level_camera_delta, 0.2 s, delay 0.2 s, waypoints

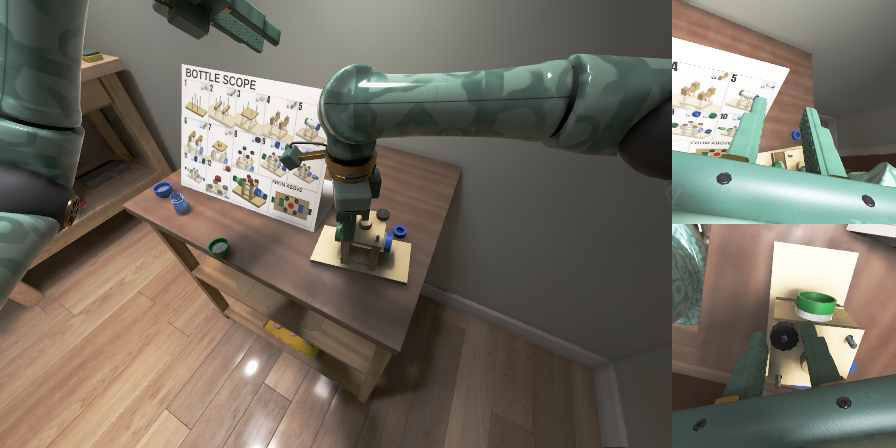R 19 336 300, -1 100 1, -7 -1 100, 31. L -107 92 449, 64 60 48, 75 -35 -56, 32. Base. Head 3 48. Camera 1220, 0 74 67, 100 0 0

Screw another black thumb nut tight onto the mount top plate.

R500501501500443500500 L499500500 B500500501
